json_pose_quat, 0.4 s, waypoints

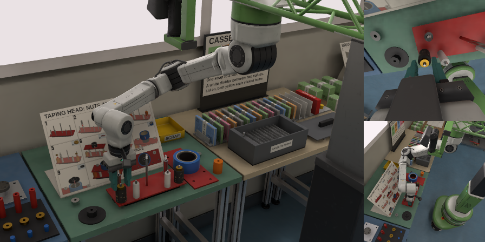R 517 346 86, 0 0 -100, 0 -100 0, 38. Base. Camera -572 830 931, 74 -49 -46, -54 -84 4
{"arm": {"position": [0.517, 0.346, 0.086], "rotation": [0.002, -1.000, 0.000, 0.001], "gripper": 0.038}, "base": [0.000, 0.000, 0.000]}

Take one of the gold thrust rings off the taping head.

{"arm": {"position": [0.516, 0.346, 0.084], "gripper": 0.000}}
